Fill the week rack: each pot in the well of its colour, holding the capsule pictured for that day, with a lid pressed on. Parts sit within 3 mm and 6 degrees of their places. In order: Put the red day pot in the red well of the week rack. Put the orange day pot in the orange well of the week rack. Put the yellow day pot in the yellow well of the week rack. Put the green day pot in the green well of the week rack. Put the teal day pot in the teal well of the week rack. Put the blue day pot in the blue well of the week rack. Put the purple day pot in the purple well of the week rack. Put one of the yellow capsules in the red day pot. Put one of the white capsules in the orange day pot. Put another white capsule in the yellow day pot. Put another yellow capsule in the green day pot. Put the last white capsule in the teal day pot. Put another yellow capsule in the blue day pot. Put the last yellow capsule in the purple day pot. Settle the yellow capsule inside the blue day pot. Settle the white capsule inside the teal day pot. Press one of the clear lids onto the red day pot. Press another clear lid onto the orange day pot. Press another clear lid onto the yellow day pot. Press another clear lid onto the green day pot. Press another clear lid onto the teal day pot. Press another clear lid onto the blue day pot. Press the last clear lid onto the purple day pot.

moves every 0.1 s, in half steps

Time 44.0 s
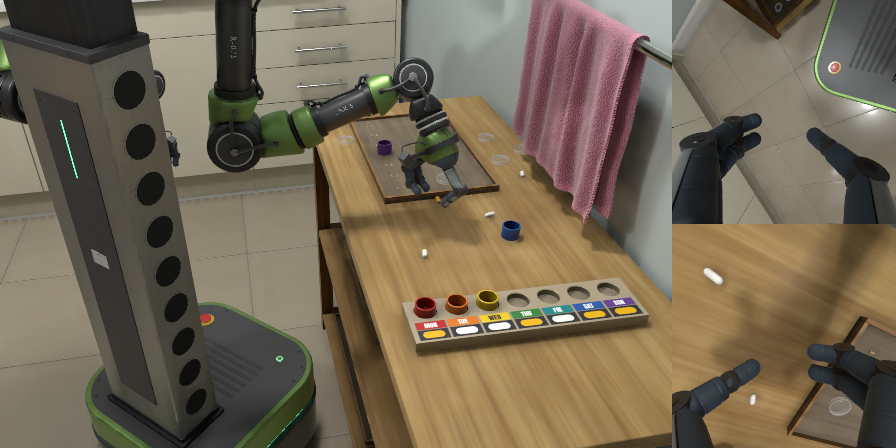C534 R537666524500600502436498577046t500468630i512531631m488531631e445633524 L379698614515594531458535416049t500534646i512467647m488467647e341614538

R465500654502470500500
R465502654502470500500
R467502655502468500500
R467502655502470500500
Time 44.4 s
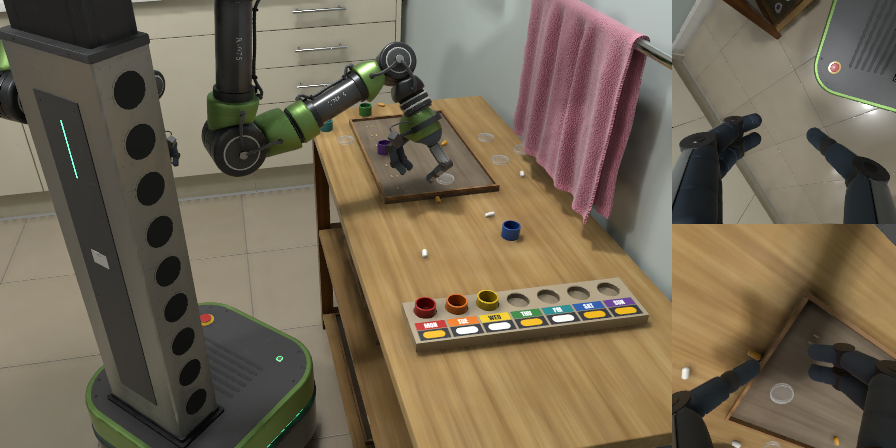C534 R532667547500600502425499566046t500468630i512531631m488531631e445633520 L379698614515594531458535416049t500534646i512467647m488467647e341614538

R467500655502470500500
R467500655502472500500
R467500655502474500500
R466502657502476502500
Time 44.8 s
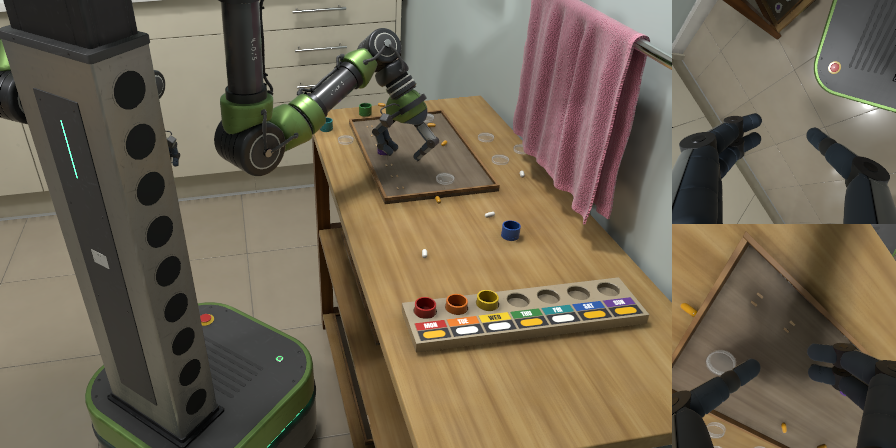C534 R527667570500600501416499554046t500468630i512531631m488531631e452633520 L379698614515594531458535416049t500534646i512467647m488467647e341614538

R464502656502478502500
R464502656502480502500
R466500657502484500500
R466500657502486500500
